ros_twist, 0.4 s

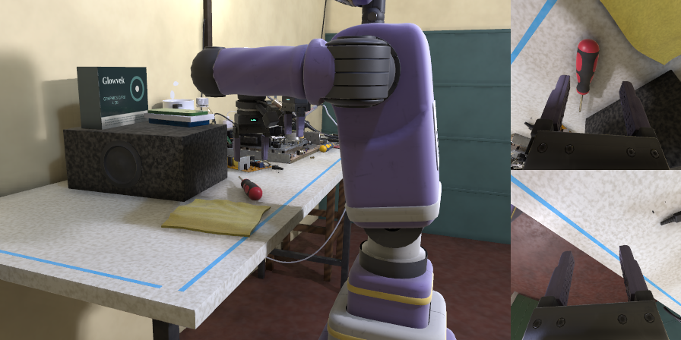R 300 -311 137, 0 1 -100, 76 -65 0, 48. L 332 -98 107, 3 -3 -100, 77 64 0, 53. Camera -61 814 298, 38 -90 -22, -92 -39 0

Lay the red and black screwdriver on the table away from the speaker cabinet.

right_twist: {linear: {x: -0.002, y: -0.002, z: 0.000}, angular: {x: -0.01, y: -0.01, z: 0.19}}
right_gripper: {position: 0.049}
left_twist: {linear: {x: 0.008, y: -0.036, z: -0.018}, angular: {x: 0.00, y: 0.01, z: -0.10}}
left_gripper: {position: 0.053}
